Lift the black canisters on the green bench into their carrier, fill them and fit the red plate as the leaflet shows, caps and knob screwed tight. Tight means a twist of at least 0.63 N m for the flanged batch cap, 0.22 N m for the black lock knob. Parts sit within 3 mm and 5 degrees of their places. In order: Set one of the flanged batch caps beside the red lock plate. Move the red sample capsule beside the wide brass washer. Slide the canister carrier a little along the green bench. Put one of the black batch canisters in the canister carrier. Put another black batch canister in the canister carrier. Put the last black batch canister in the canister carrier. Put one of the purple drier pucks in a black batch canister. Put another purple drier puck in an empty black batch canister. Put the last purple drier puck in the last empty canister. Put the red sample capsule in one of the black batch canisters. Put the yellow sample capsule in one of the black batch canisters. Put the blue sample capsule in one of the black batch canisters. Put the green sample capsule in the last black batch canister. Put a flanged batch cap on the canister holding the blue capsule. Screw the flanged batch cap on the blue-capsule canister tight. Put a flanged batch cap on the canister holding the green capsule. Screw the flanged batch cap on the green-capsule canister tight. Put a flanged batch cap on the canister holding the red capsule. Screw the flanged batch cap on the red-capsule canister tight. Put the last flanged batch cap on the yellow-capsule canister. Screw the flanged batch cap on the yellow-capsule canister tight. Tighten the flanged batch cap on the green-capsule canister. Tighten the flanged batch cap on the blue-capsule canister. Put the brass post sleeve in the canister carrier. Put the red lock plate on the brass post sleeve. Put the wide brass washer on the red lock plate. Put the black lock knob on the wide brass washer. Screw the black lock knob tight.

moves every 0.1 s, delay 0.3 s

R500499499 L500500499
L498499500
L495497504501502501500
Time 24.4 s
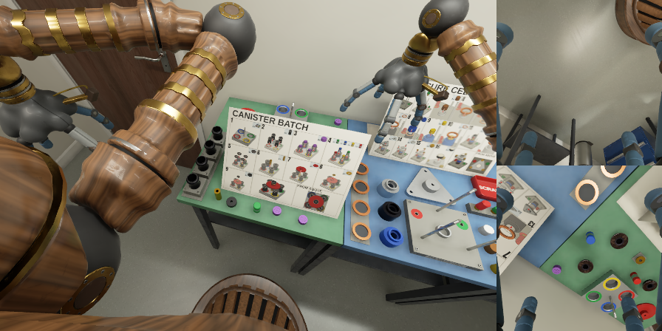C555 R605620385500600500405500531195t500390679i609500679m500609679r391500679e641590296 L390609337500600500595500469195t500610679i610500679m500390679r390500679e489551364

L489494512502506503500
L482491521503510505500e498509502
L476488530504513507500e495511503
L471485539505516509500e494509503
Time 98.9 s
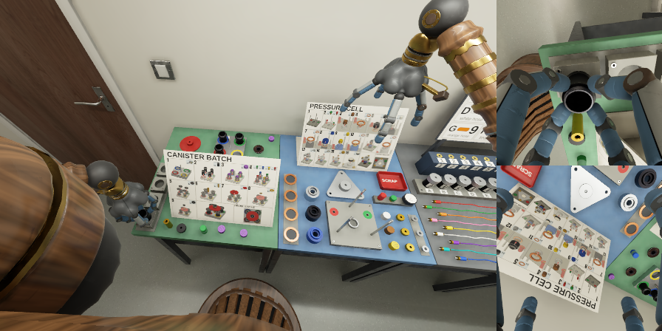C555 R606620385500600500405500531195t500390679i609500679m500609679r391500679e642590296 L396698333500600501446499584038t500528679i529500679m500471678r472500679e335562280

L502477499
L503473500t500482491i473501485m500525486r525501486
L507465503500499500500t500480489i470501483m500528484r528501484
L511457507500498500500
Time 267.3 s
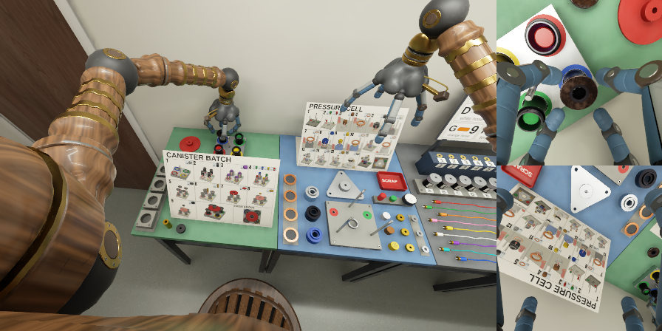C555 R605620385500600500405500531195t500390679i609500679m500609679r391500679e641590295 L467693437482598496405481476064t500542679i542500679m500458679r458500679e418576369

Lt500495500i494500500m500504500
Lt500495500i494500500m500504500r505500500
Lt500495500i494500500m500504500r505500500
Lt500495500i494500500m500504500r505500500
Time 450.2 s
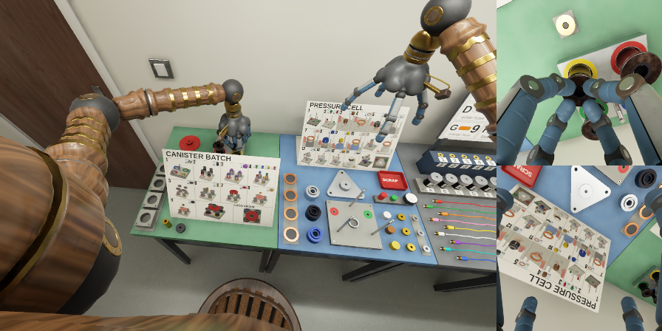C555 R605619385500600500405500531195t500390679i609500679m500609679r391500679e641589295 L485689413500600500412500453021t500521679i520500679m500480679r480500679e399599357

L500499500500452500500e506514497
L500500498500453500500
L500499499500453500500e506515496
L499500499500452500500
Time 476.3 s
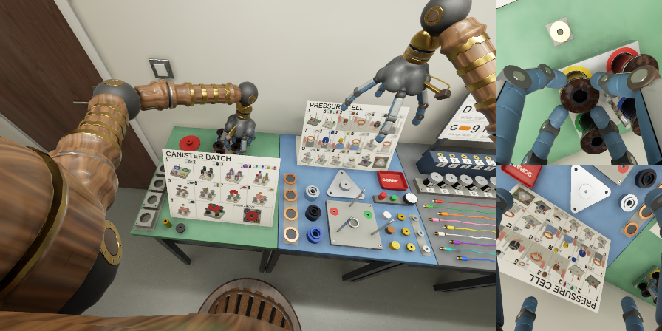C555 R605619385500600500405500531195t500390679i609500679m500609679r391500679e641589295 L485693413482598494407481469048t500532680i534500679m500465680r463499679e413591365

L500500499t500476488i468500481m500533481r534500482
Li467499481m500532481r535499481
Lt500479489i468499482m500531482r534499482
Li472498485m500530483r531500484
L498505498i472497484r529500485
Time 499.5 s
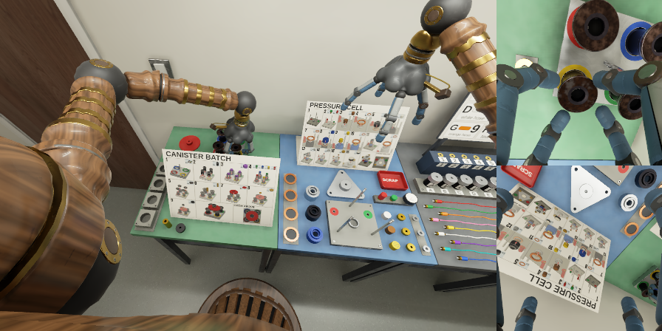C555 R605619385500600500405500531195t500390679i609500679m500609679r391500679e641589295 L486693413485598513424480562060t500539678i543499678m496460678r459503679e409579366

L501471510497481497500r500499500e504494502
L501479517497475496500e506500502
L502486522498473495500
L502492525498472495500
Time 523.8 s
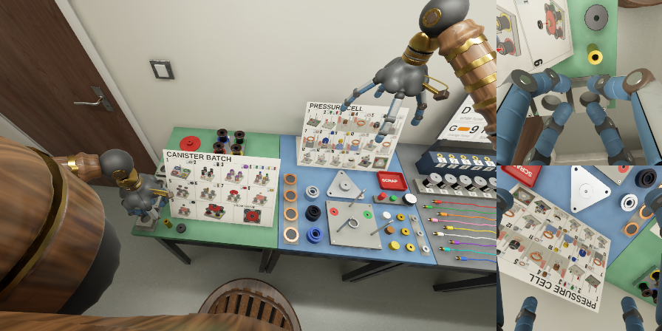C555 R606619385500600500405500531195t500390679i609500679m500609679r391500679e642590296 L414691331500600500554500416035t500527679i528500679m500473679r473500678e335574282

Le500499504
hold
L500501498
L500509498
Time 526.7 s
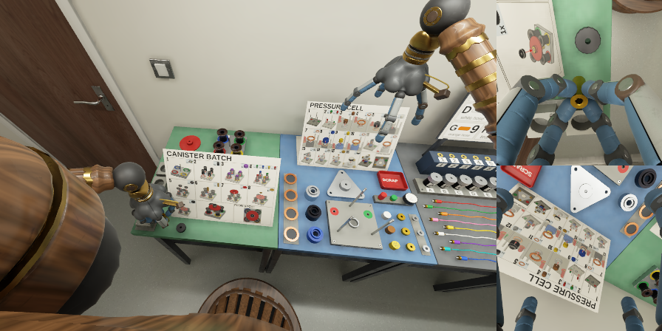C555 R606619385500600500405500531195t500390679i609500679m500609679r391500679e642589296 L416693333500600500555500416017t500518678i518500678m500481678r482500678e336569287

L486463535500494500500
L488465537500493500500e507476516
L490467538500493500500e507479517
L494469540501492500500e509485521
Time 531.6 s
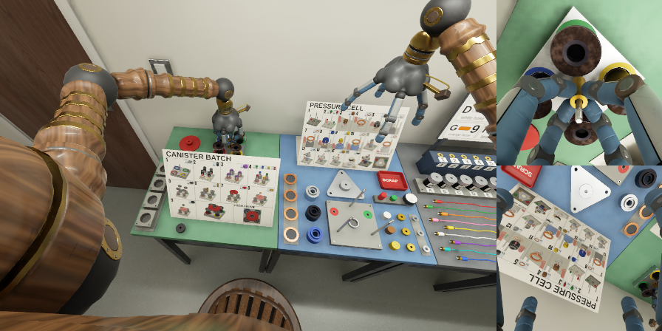C555 R605619385500600500405500531195t500390679i609500679m500609679r391500679e641589295 L476696425500600500598500479016t500517677i518500677m500481678r482500677e403580364

Lt500502499i502500499m500498499r498500499
Lt500503500i503500500m500497500r498500500
Lt500503500i503500500r497500500
Lm500498500
L500492499t500502501i503500501m500498501r498500501
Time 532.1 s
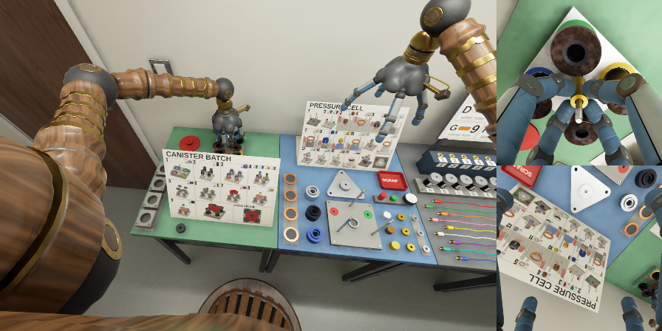C555 R605619385500600500405500531195t500390679i609500679m500609679r391500679e641589295 L476696425500600500598500479021t500520677i520500677m500479678r479500677e403580364

L500481499t500503501r498500501
L500473498i502500501m500498501r498500501
L500470498i502500501e501484503
L498471499
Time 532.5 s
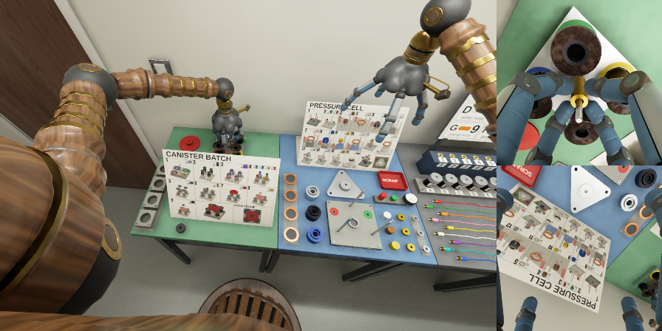C555 R605619385500600500405500531195t500390679i609500679m500609679r391500679e641589295 L476694425500600500598500479027t500523678i523500678m500476678r476500678e402579363

L492474501t500501500
L479483503t500506500i506500500m500494500r494500500
L463492507t500507500i506500500r493500500e483498492
L451501508500499500500e480501490
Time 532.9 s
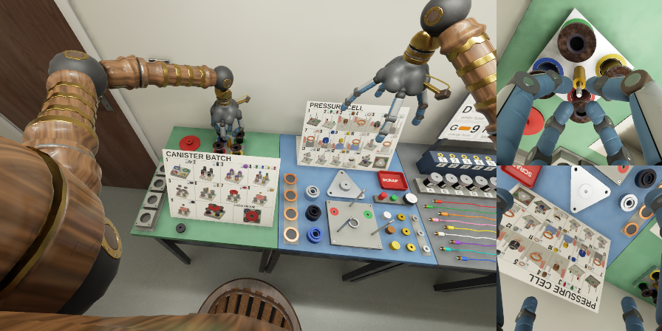C555 R605619385500600500405500531195t500390679i609500679m500609679r391500679e641589295 L475681425500600500598500479031t500525678i525500679m500475679r475500679e398571363

L447507509m500497500e479507488
L447512509e482509489
L449517508e486513490
L451520508e488516490
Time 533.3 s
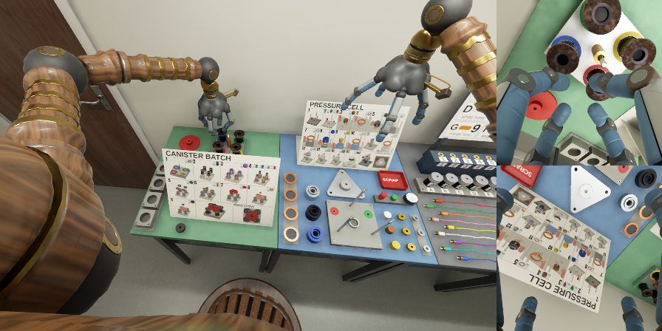C555 R605619385500600500405500531195t500390679i609500679m500609679r391500679e641589295 L458679429500600500598500480043t500532678i531500679m500469679r469500679e388570358

L452523508e491519491
L459526506e496521494
L471527504e502521498
L484522501e505517500
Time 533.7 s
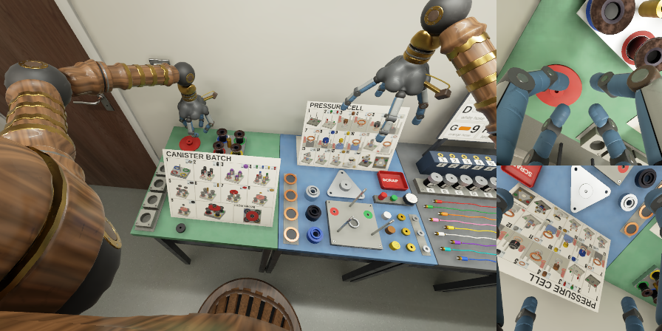C555 R605619385500600500405500531195t500390679i609500679m500609679r391500679e642589295 L435688433501600500598499480044t500532678i531500679m500468679r468500679e381576352

L494509500
hold
hold
hold
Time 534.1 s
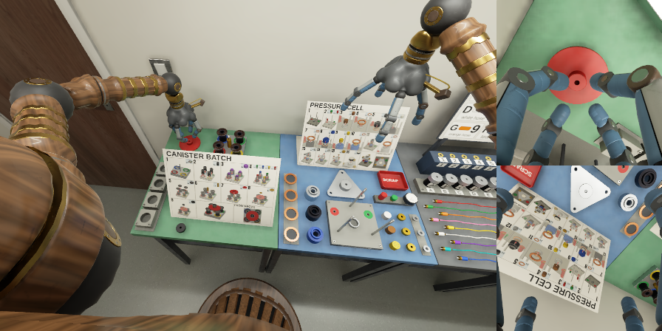C555 R605619385500600500405500531195t500390679i609500679m500609679r391500679e642589295 L424699435501600500598499480044t500532678i531500679m500468679r468500679e381582350

hold
L501510499500501500500
L501521499
L501523499
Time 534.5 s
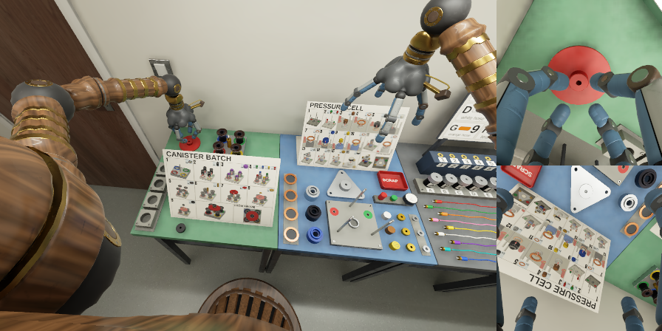C555 R605619385500600500405500531195t500390679i609500679m500609679r391500679e642589295 L424698435500600500598500480044t500532678i531500679m500468679r468500679e380582351

L501519499e512513505
L501510498
hold
hold
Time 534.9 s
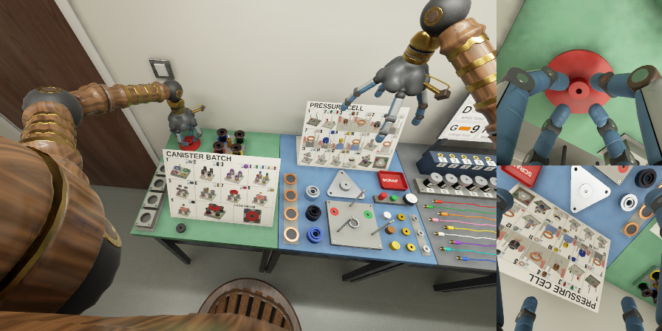C555 R605619385500600500405500531195t500390679i609500679m500609679r391500679e642589295 L424707436500600500598500479044t500532678i531500679m500468679r468500679e384588351

Lt500498500i497500500m500503500r502500500
L501499499t500492500i491500500m500509500r508500500
Lt500489500i488500500m500512500r511500500
Lt500489500i487500500m500513500r512500500
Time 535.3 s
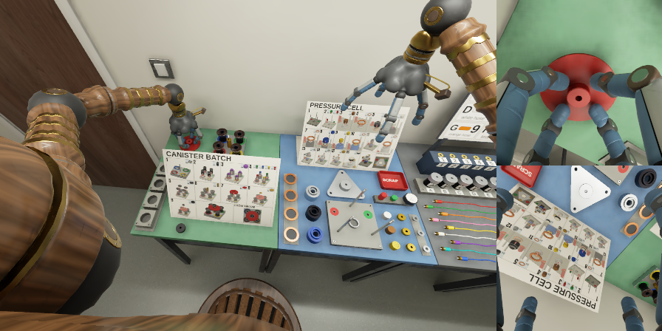C555 R605619385500600500405500531195t500390679i609500679m500609679r391500679e642589295 L424709435500600500598500479044t500532678i531500679m500468679r468500679e383588351

Li497500499m500500499r504500500
Lt500495496i489500493m500512492r511500493
Lt500487491i478500485m500524485r522500486
Lt500482488i470500480m500532480r529500481
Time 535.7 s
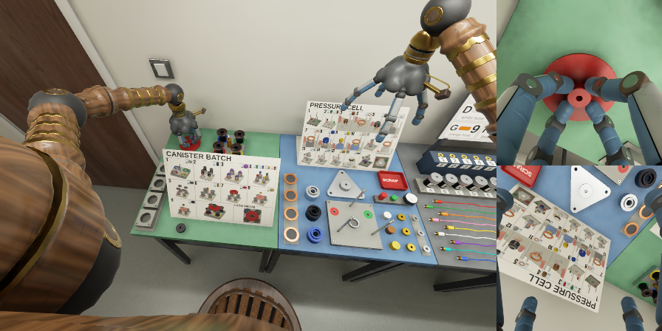C555 R605619385500600500405500531195t500390679i609500679m500609679r391500679e642589295 L424709436500600500598500479028t500523680i523500681m500476681r475500681e384588351

Lt500483489i472499482m500530482
Lr528499483
Li473499483
hold
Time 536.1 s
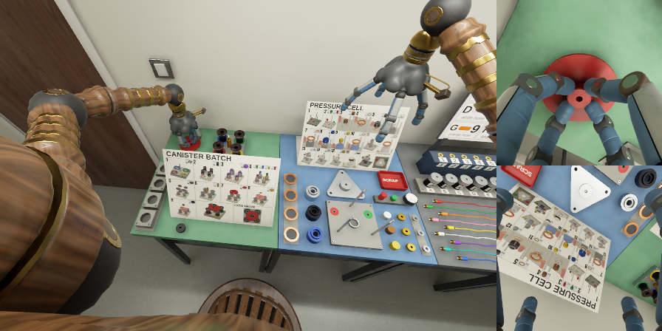C555 R605619385500600500405500531195t500390679i609500679m500609679r391500679e642589295 L424709435500600500598500479026t500522678i522501678m500477679r477501678e384589351

hold
hold
L502486499
L504473498
L512461496
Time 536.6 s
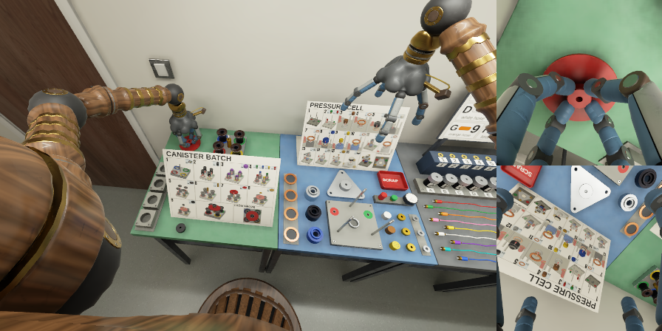C555 R605619385500600500405500531195t500390679i609500679m500609679r391500679e642589295 L424709435500600500598500479026t500522677i521501678m500477679r477501678e384589351

L523455494e501474506
L533457493t500484491r528498483e506474508
L540462492e511479510
L545469490e516485513
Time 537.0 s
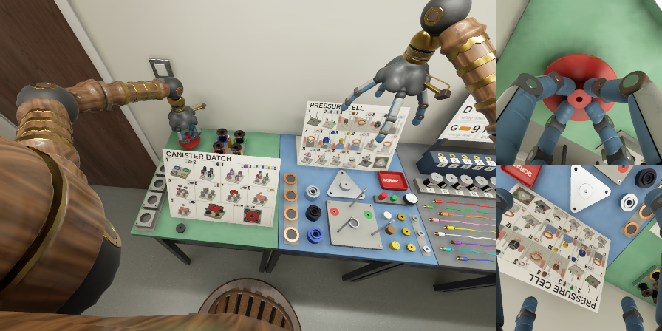C555 R605619385500600500405500531195t500390679i609500679m500609679r391500679e642589295 L428697435500600500598500479026t500522677i521501678m500477679r477501678e381579351

L547473490e520486514
L549477490e523490515
L550480489e526493516
L551488488e527499515
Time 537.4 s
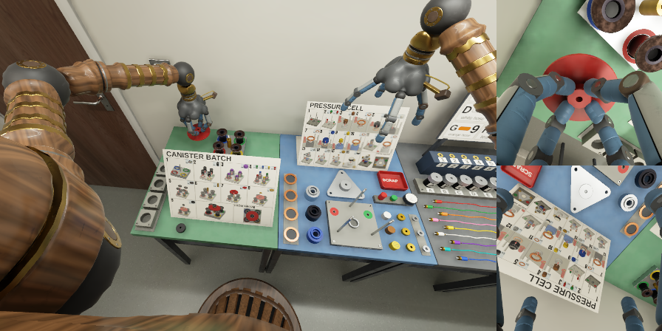C555 R605619385500600500405500531195t500390679i609500679m500609679r391500679e641589295 L445681431500600501598500479026t500522677i521501678m500477679r477501678e385570356

L549493490e531500516
L538504491
L524510494i473498483r528497482
L510508496
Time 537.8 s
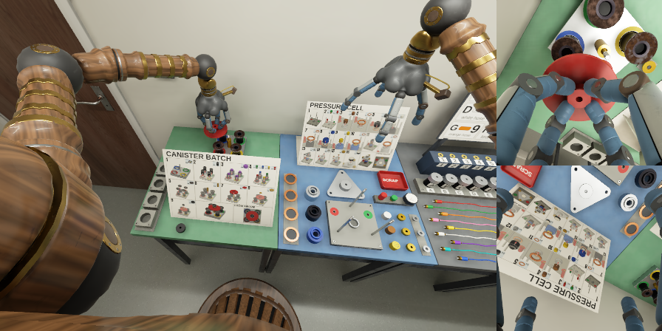C555 R605619385500600500405500531195t500390679i609500679m500609679r391500679e641589295 L467675427500600500598500479026t500522677i521501678m500477679r477501678e396567362

hold
L499498499
hold
L501499499
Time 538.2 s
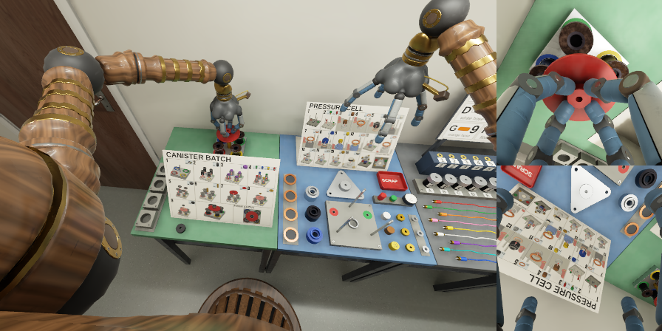C555 R605620384500600500405500531195t500390679i609500679m500609679r391500679e641590295 L476679425500600500598500479026t500522677i522501678m500477679r477501678e399570363

L501504499
L500509499
L499513499
L500515499
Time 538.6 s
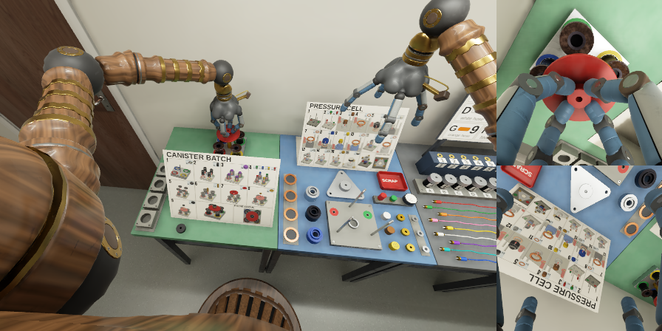C555 R605620385500600500405500531195t500390679i609500679m500609679r391500679e641590295 L476679425500600500598500479026t500522677i522501678m500477679r477501678e400571363

L500517498e509512503
L500516498i473497483e507510502
L500509498
hold
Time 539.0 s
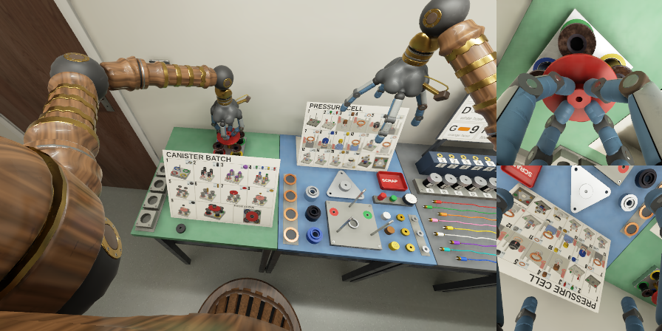C555 R605620385500600500405500531195t500390679i609500679m500609679r391500679e641590295 L476686425500600500598500479026t500522677i522501678m500477679r477500678e401576364

hold
hold
L500499499t500488494i479498489m499523488r522498488
Lt500496498i493499496m500508496r508499496
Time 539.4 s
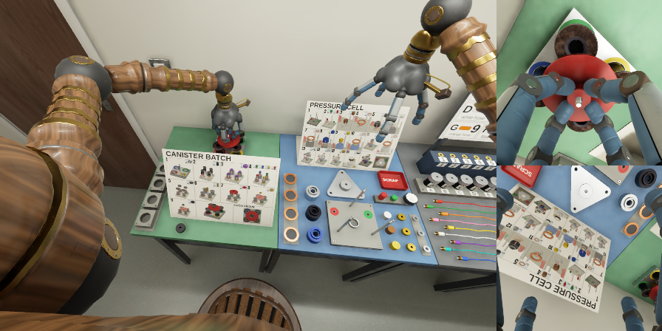C555 R605619385500600500405500531195t500390679i609500679m500609679r391500679e641589295 L476689425500600500598500479026t500522677i522500678m500477679r477501678e401576364

Lt500501500i501500500m500499500r499500500
Lm500499500r499500500
Lt500502500i501500500m500499500r499500500
Lt500502499i502500499m500498499r498500499
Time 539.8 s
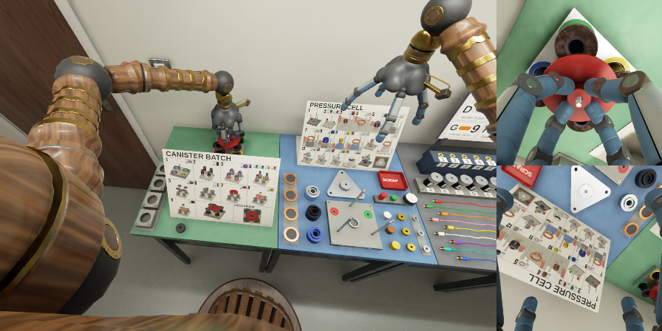C555 R605619385500600500405500531195t500390679i609500679m500609679r391500679e641589295 L476689425500600500598500479028t500523678i523500679m500475679r476501679e402576364

Lt500505499i506500499m500495499r496500499
Lt500505501i507500500m500495500r495499500
hold
hold
L501497499t500501500
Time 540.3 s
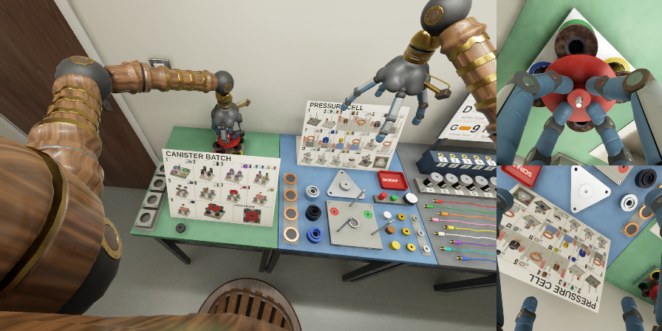C555 R605619385500600500405500531195t500390679i609500679m500609679r391500679e641589295 L476689425500600500598500479036t500527677i527501678m500472678r472501678e402576364

L501488499t500501500
L500478497
L500477492500503500500
L502482484500507500500t500498500i498499500m500503500r502500500e496488499
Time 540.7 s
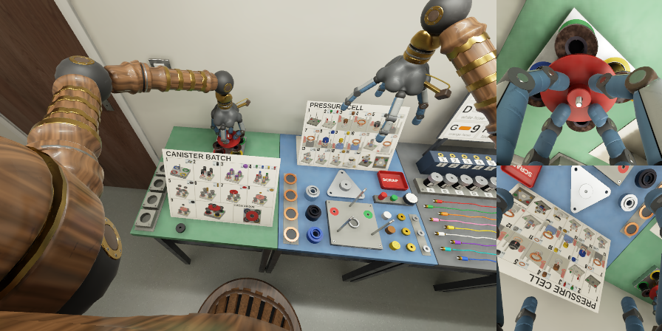C555 R605619385500600500405500531195t500390679i609500679m500609679r391500679e641589295 L476688425500600500598500479041t500530678i531501679m500469679r469500678e401575364

L505490471500514500500i497499499m500504499r503500499e494491498
L507497459500522500500t500493497i489500495m500511495r511500495e491494496
L506505455500527500500t500499500i498500500m500502499r501500500e492500496
L506510457500528500500t500496498i494500498m500507497r506500498e496502498
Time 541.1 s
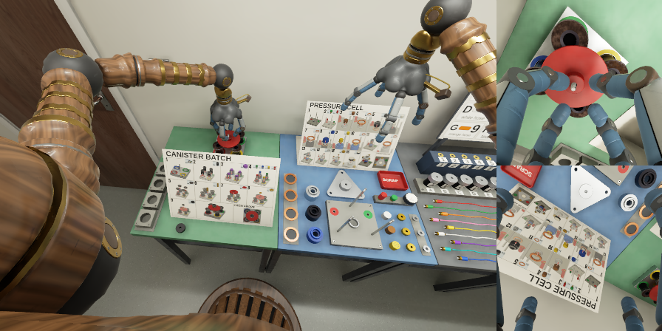C555 R605619385500600500405500531195t500390679i609500679m500609679r391500679e641589295 L477680421500600501596500471040t500530678i530500679m500470679r470500679e397569362

L506519460499528500500t500502502i504500503m500495503r496500503e501509500
L506525465499527500500t500499500i499500500m501500500r501500500e504514501
L504528475499521500500t500503502i504500502m500495503r496500502e507517502
L502526485500514500500e507517502
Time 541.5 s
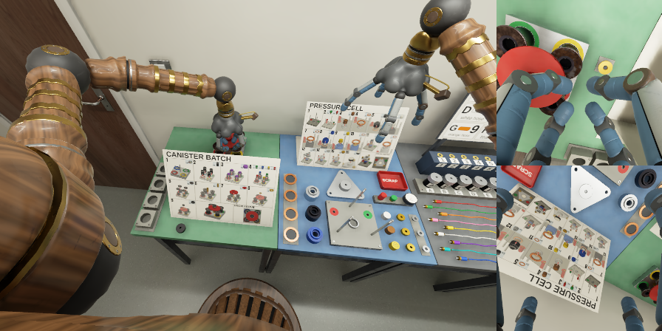C555 R605619385500600500405500531195t500390679i609500679m500609679r391500679e641589296 L480683402500600501576501435029t500525677i524500677m500477676r476500676e393569361

L501515493500507500500
L500504497
Lm500499500
hold
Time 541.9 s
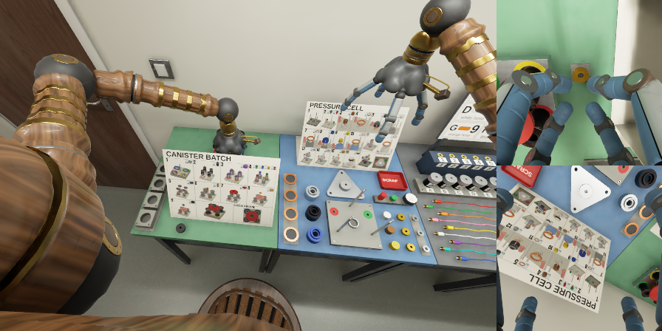C555 R605619385500600500405500531195t500390679i609500679m500609679r391500679e641589295 L481695392500600501554500416036t500528679i527500678m500473679r473500678e395574361

L500501499
L500509499
L500518499
L500523500
L500523500e510517502
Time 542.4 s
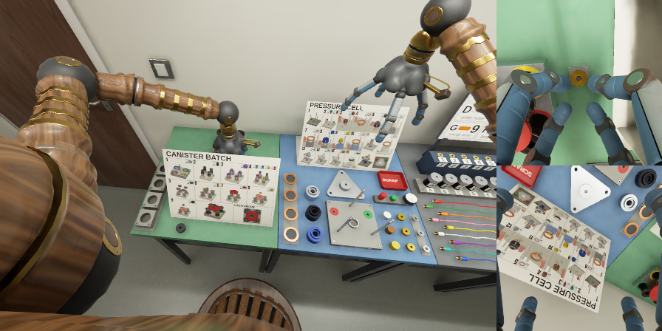C555 R605619385500600500405500531195t500390679i609500679m500609679r391500679e641589295 L481696393500600500554500416037t500528679i528500679m500472679r472500679e395576361

L500520498e509513502
L500515499e507512501
L500509499e504509500
Le504504501
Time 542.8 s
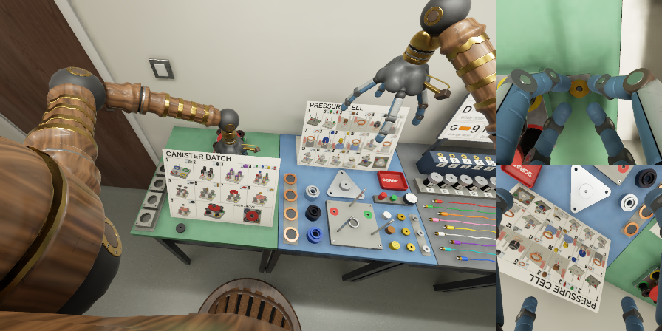C555 R605619385500600500405500531195t500390679i609500679m500609679r391500679e641589295 L481707392500600500554500416037t500528679i528500679m500472679r472500679e397582361

hold
Lt500497500i498500500m500503500r502500500
Lt500491500i492500500m500505500r508500500
Lt500494500i490500500m500506500r510500500
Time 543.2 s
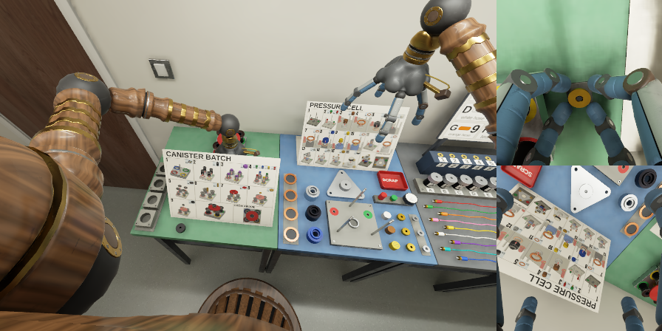C555 R605619385500600500405500531195t500390679i609500679m500609679r391500679e641589295 L481710393500600500554500416037t500528679i528500679m500472679r472500679e398584361

Lt500494500i495500500m500506500r505500500
Lt500498499m500503499r502500499
Lt500495497i494500496m500507496r507500496
Lt500492496i489500494m500511494r512500494
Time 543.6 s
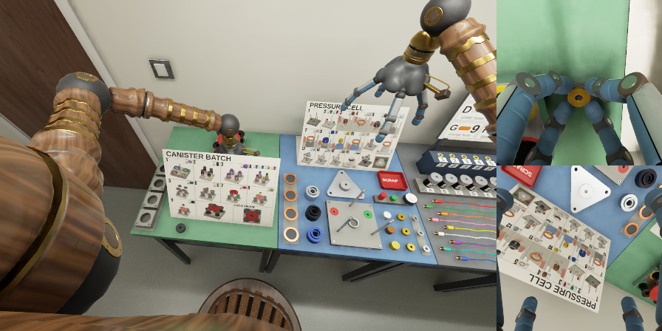C555 R605619385500600500405500531195t500390679i609500679m500609679r391500679e641589295 L481710393500600500554500416027t500522679i523500680m500475680r477500680e398584361

Lt500492496i489500494m500511494r512500494
hold
Li490500495
hold
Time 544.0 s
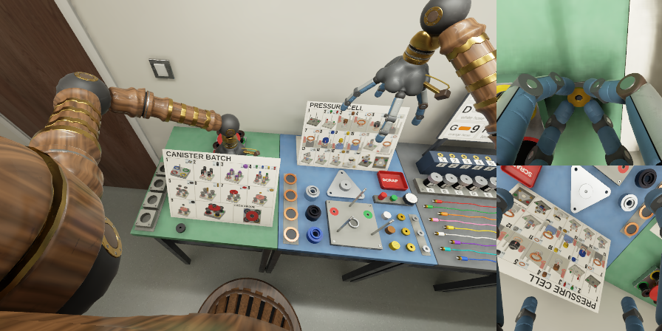C555 R605619385500600500405500531195t500390679i609500679m500609679r391500679e641589295 L481710393500600500554500416025t500521679i522500679m500477679r477500679e398584361

hold
L500489499
L500477500
L499464504e497480502
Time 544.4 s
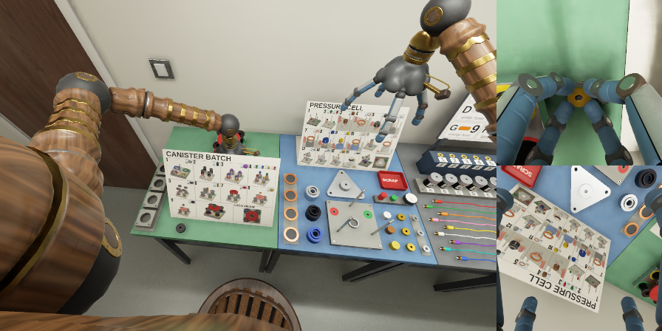C555 R605619385500600500405500531195t500390679i609500679m500609679r391500679e641589295 L481710393500600500554500416025t500521679i522500679m500477679r477500679e398584361

L498455510e498473503
L497454519e500474503
L496457527499500500500e502477503
L494464535e504484503
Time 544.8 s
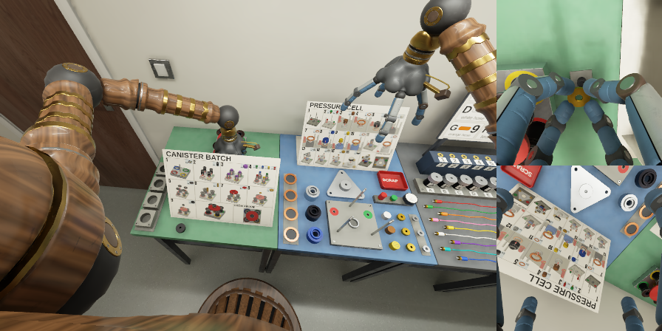C555 R605619385500600500405500531195t500390679i609500679m500609679r391500679e641589295 L481695395500600501554501416024t500521679i522500679m500477679r477500679e395575361

L493472541e509492505
L493483543m500507497e514499507
L494494541e516506507
L500499497500500500500t500504504i506500505m500493505r493500505e504503502
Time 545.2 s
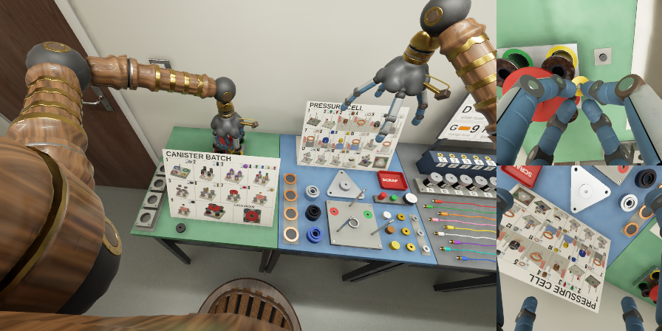C555 R605619385500600500405500531195t500390679i609500679m500609679r391500679e641589295 L478679411501600500554500416010t500514676i514500675m500485675r487500675e395566362

L503500478t500505503i507500504m500493504r493500504
Lt500501501i500500501m500500501r499500501
Lt500494497i492500496m500509496r509500496
hold
